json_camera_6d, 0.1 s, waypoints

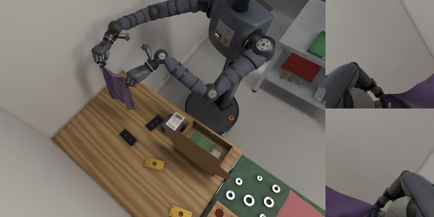R -328 -224 1174, -18 86 49, -48 36 -80, 0, tips 13 38 125, 17 50 125, 7 45 63, -10 43 56, -22 42 51. L -179 -121 1114, -50 62 61, 63 -23 75, 0, tips 16 -40 125, 17 -53 126, 7 -45 63, -10 -43 56, -22 -42 51. Base. Camera 1386, -5 -44 -89
{"right": {"position": [-0.328, -0.224, 1.174], "rotation": [0.858, 0.376, -0.350, -0.483, 0.356, -0.800], "gripper": 0.000, "thumb": [0.013, 0.038, 0.125], "index": [0.017, 0.050, 0.125], "middle": [0.007, 0.045, 0.063], "ring": [-0.010, 0.043, 0.056], "little": [-0.022, 0.042, 0.051]}, "left": {"position": [-0.179, -0.121, 1.114], "rotation": [-0.599, -0.752, 0.274, 0.627, -0.228, 0.745], "gripper": 0.000, "thumb": [0.016, -0.040, 0.125], "index": [0.017, -0.053, 0.126], "middle": [0.007, -0.045, 0.063], "ring": [-0.010, -0.043, 0.056], "little": [-0.022, -0.042, 0.051]}, "base": [0.000, 0.000, 0.000]}

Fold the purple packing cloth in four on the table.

{"right": {"position": [-0.327, -0.214, 1.195], "rotation": [0.858, 0.375, -0.350, -0.482, 0.355, -0.801], "gripper": 0.001, "thumb": [0.017, 0.056, 0.118], "index": [0.020, 0.033, 0.118], "middle": [0.007, 0.045, 0.063], "ring": [-0.010, 0.042, 0.056], "little": [-0.022, 0.041, 0.051]}, "left": {"position": [-0.178, -0.111, 1.134], "rotation": [-0.598, -0.755, 0.268, 0.624, -0.229, 0.747], "gripper": 0.001, "thumb": [0.017, -0.058, 0.118], "index": [0.019, -0.034, 0.118], "middle": [0.007, -0.045, 0.063], "ring": [-0.010, -0.043, 0.056], "little": [-0.021, -0.041, 0.052]}, "base": [0.000, 0.000, 0.000]}
